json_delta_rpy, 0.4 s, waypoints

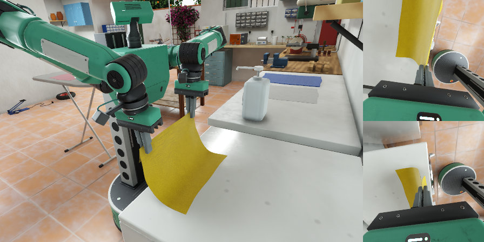R 520 -496 157, 0 12 -99, -100 -3 -1, 2. L 517 -246 158, 0 -9 -100, -100 -3 0, 2. Camera 869 -847 456, -50 76 -42, 85 53 -6

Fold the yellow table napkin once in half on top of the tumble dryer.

{"right": {"position": {"x": -12.1, "y": -0.3, "z": 78.8}, "rotation": {"roll": -0.1, "pitch": 0.4, "yaw": 0.0}, "grip": 0.03}, "left": {"position": {"x": -11.2, "y": -0.2, "z": 78.9}, "rotation": {"roll": 0.1, "pitch": 0.3, "yaw": 0.0}, "grip": 0.03}}
